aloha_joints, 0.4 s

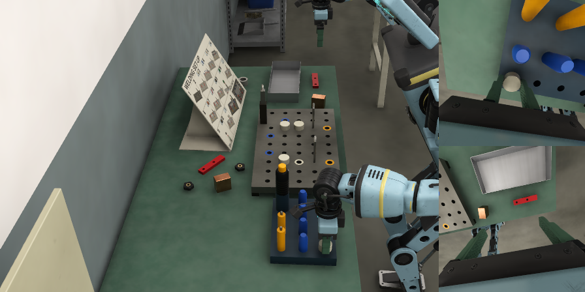R joints 144 78 -93 117 -74 108 -139, 389 -403 236, 0 1 -100, -1 -100 -1, 110. L joints 114 89 -93 107 88 -84 18, 401 517 54, 0 0 -100, -1 -100 0, 34. Torso joints 406. Base. Camera 493 1579 1165, 13 -80 -59, -99 -11 -7
[1.991, 1.548, -1.631, 1.865, 1.539, -1.466, 0.311, 0.31, 2.510, 1.365, -1.629, 2.035, -1.290, 1.882, -2.422, 1.00, 0.406, 0.000, 0.000, 0.000]

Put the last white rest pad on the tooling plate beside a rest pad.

[2.063, 1.527, -1.511, 1.895, 1.606, -1.650, 0.369, 0.23, 2.509, 1.364, -1.630, 2.034, -1.291, 1.882, -2.423, 1.00, 0.406, 0.000, 0.000, 0.000]
